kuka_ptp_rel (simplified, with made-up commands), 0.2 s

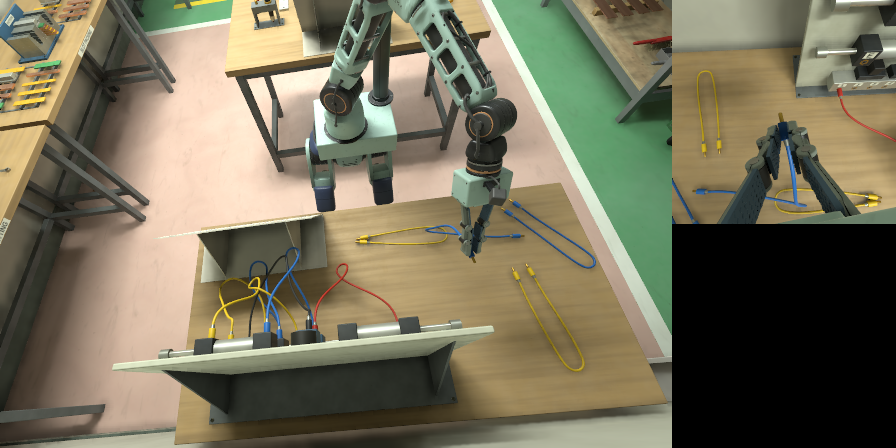R joints -62 18 -34 100 -11 40 26, 556 246 269, 51 -3 -86, 17 -98 14, 13. Torso joints 369. Base. Camera 819 -11 967, -46 -6 -89, 8 99 -11

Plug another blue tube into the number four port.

PTP_REL {A1 1.86, A2 1.33, A3 -2.12, A4 1.04, A5 -1.71, A6 -0.81, A7 1.46}
GRIP(0.0)
